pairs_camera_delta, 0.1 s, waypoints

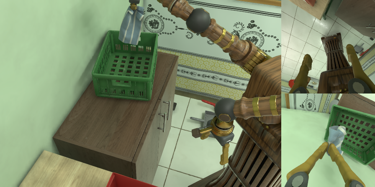R -34 -420 1267, -11 21 97, -11 97 -22, 2. L 260 194 941, 2 70 72, -43 -64 63, 100. Camera 1048, -1 -69 -72

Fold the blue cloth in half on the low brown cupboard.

R: position x=+0 y=+0 z=+0 rotation rx=+0.0 ry=-0.2 rz=-0.3 grip=-2 | L: position x=+0 y=+0 z=+0 rotation rx=+0.0 ry=-0.1 rz=+0.1
